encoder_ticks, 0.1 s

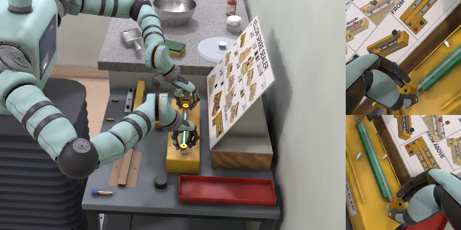R joints 59 57 -59 108 69 -67 57, 520 -144 889, 0 0 -100, 87 48 0, 23, tips 13 21 104, 18 56 105, 4 57 106. L joints 75 41 -76 105 63 -90 113, 525 58 889, 3 -3 -100, -100 1 -3, 22, tips 13 -21 104, 18 -55 105, 3 -57 105. Torso joints 250. Base. Camera 491 -1170 1769, -1 80 -60, 100 4 4
2715,2693,1380,3282,2830,1281,2698,23,13,21,104,18,56,105,4,57,106,2898,2519,1187,3242,2764,1026,3331,22,13,-21,104,18,-55,105,3,-57,105,250,0,0,2048

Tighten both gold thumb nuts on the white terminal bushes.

2713,2702,1383,3274,2839,1294,2680,23,13,22,104,18,56,105,4,58,105,2897,2533,1188,3249,2773,1028,3322,23,13,-22,104,18,-57,105,3,-57,105,250,0,0,2048
